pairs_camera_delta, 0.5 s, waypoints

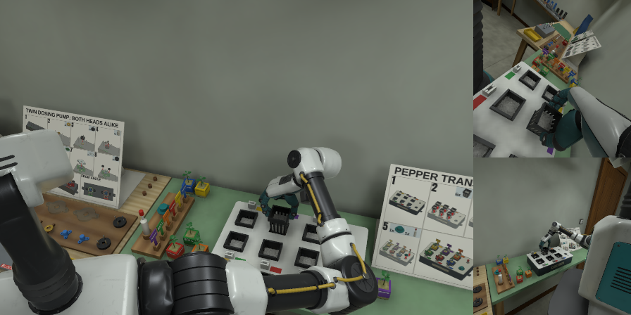R 121 157 1154, 6 78 63, -94 -17 29, 51, tips 15 13 124, 24 80 125, 6 80 125, -10 43 56, -22 42 51. Base. Camera 997, -6 -78 -63

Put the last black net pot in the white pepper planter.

position x=+2 y=+33 z=+27 rotation rx=+0.0 ry=+0.0 rz=-0.1 grip=-14 thumb thumb_x=+1 thumb_y=+15 thumb_z=-2 index index_x=-1 index_y=-8 index_z=-1 middle middle_x=+0 middle_y=-8 middle_z=-2 ring ring_x=+0 ring_y=+0 ring_z=+0 little little_x=+1 little_y=-1 little_z=+1 | base forward=+0 left=+0 turn_left=+0.0
